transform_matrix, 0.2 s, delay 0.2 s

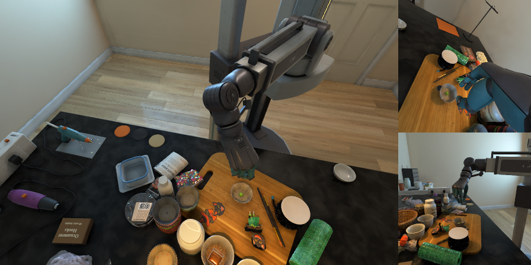R 303 -474 158, 0 1 -100, 100 1 0, 21, tips 15 29 122, 23 65 123, 6 66 122, -8 31 78, -18 32 70. Camera 478 -729 671, -54 33 -77, 52 85 0
matrix: -0.008 1.000 0.001 0.303 1.000 0.008 0.006 -0.474 0.006 0.001 -1.000 0.158; gripper: 0.021; thumb: 0.015 0.029 0.122; index: 0.023 0.065 0.123; middle: 0.006 0.066 0.122; ring: -0.008 0.031 0.078; little: -0.018 0.032 0.070

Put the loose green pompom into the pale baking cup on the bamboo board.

matrix: -0.009 1.000 0.000 0.301 1.000 0.009 0.009 -0.474 0.009 0.000 -1.000 0.162; thumb: 0.014 0.029 0.122; little: -0.018 0.033 0.071
